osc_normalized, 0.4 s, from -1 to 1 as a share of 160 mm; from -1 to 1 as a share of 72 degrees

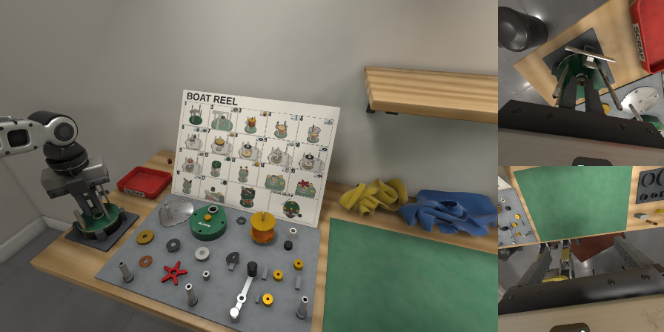R 370 -330 362, 0 0 -100, 0 -100 0, 110. L 443 472 63, 0 0 -100, 69 -73 0, 15. Base. Head 13 36. Camera 125 20 481, 79 18 -58, 23 -97 0

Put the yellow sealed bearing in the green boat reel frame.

[0.000, 0.000, 0.000, 0.000, 0.000, 0.000, -1.00, -0.005, -0.009, -0.021, 0.000, 0.000, 0.000, 1.00, 0.000, 0.000, 0.000, 0.000, 0.000]
